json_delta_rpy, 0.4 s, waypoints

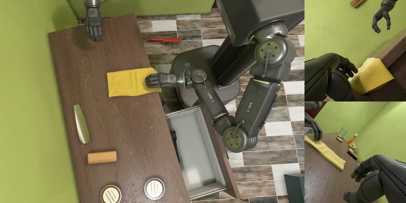R 607 -126 867, 8 48 -88, 15 86 48, 30, tips 13 18 105, 17 61 105, 4 60 105, -11 61 102, -23 63 92. L 438 106 794, 70 -17 -69, -67 17 -72, 50, tips 13 -8 105, 18 -71 105, 3 -70 106, -11 -71 102, -23 -73 92. Camera 528 391 1719, -7 -21 -98, -96 27 1

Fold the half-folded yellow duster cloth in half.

{"right": {"position": {"x": -0.1, "y": 0.0, "z": 0.1}, "thumb": {"thumb_x": 0.1, "thumb_y": -0.2, "thumb_z": 0.0}, "index": {"index_x": -0.1, "index_y": 0.0, "index_z": 0.0}, "middle": {"middle_x": 0.1, "middle_y": 0.0, "middle_z": 0.1}, "ring": {"ring_x": 0.0, "ring_y": 0.1, "ring_z": 0.0}, "little": {"little_x": 0.6, "little_y": 0.1, "little_z": -0.1}}, "left": {"position": {"x": -7.6, "y": 1.8, "z": 27.5}, "rotation": {"roll": 0.1, "pitch": -0.2, "yaw": 0.2}, "thumb": {"thumb_x": 0.0, "thumb_y": 0.2, "thumb_z": 0.0}, "index": {"index_x": 0.0, "index_y": -0.5, "index_z": 0.0}, "middle": {"middle_x": 0.0, "middle_y": 0.3, "middle_z": 0.0}, "ring": {"ring_x": -0.1, "ring_y": 0.0, "ring_z": 0.0}, "little": {"little_x": 0.0, "little_y": 0.3, "little_z": 0.1}}}
